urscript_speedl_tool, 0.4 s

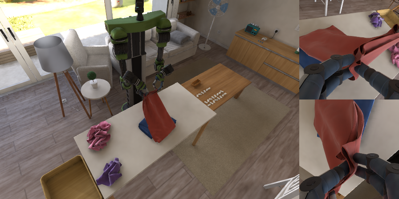R 14 1022 963, 35 94 1, -90 33 29, 0, tips 0 -2 144, 12 14 145, -12 14 146. L 128 1044 1056, -18 61 -77, -96 -28 0, 0, tips 0 16 143, 12 0 145, -12 1 146. Base. Camera 2140, 4 75 66, 100 -5 0

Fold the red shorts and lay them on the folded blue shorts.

speedl(in_tool([-0.025, 0.041, -0.004, -0.07, -0.18, -0.06]), a=5) # right
rq_move(255) # right
set_thumb([0.000, 0.000, 0.000]) # right
set_index([0.000, 0.000, 0.000]) # right
set_middle([0.000, 0.000, 0.000]) # right
speedl(in_tool([-0.034, 0.031, -0.021, -0.06, -0.02, 0.03]), a=5) # left
rq_move(255) # left
set_thumb([0.000, 0.000, 0.000]) # left
set_index([0.000, 0.000, 0.000]) # left
set_middle([0.000, 0.000, 0.000]) # left
set_base([0.000, 0.000, 0.000])
